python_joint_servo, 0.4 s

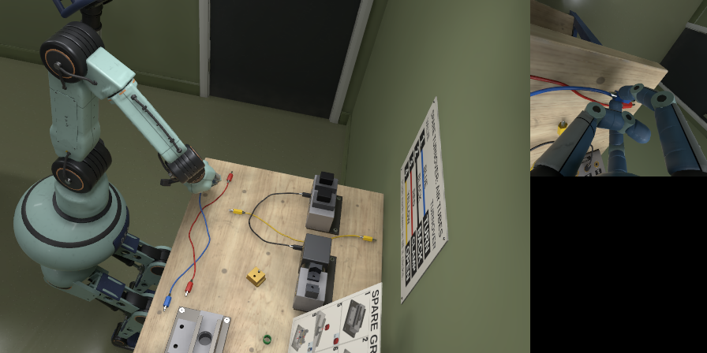R joints 13 -9 137 44 50 -122, 290 60 41, 11 48 -87, 17 85 50, 17, tips 0 28 101, 11 3 144, -11 1 144. Torso joints 177. Camera 453 -812 1137, 1 65 -76, 99 10 10
arm.servo_j([0.223, -0.150, 2.390, 0.766, 0.875, -2.137])
arm.gripper.move(0.017)
arm.move_thumb(0.000, 0.028, 0.101)
arm.move_index(0.011, 0.003, 0.144)
arm.move_middle(-0.011, 0.001, 0.144)
torso.move(0.177)

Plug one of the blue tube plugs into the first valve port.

arm.servo_j([0.130, -0.240, 2.293, 0.692, 0.783, -1.587])
arm.gripper.move(0.014)
arm.move_index(-0.009, 0.000, 0.133)
arm.move_middle(0.008, -0.002, 0.133)
